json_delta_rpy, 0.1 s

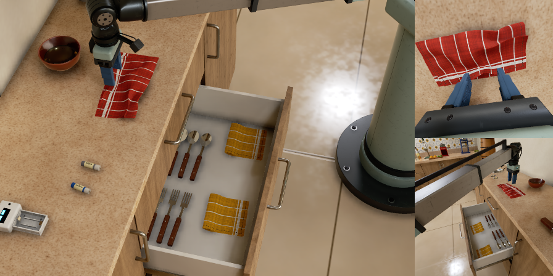R 1047 -210 499, 0 0 -100, 68 73 0, 52. Camera 1451 991 1770, -31 -54 -78, -86 51 -1

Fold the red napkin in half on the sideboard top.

{"arm": {"position": {"x": 1.1, "y": -0.6, "z": -7.2}, "grip": 0.93}}
